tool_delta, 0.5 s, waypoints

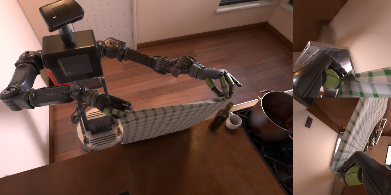R -55 542 309, 60 -59 -54, 70 72 1, 0, tips 14 38 125, 21 49 125, 4 48 126, -13 47 122, -27 48 109. L 317 540 400, 48 40 -78, -50 86 13, 0, tips 15 -36 125, 22 -51 126, 3 -52 126, -12 -47 122, -27 -90 109. Camera 1946, 3 81 58, 100 -3 0

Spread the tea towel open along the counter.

R485477513503497501500t501511497i499497499m500497499r500500500l500500500 L507476483503502501499t501484495i498509496m501505498r500499500l500500500
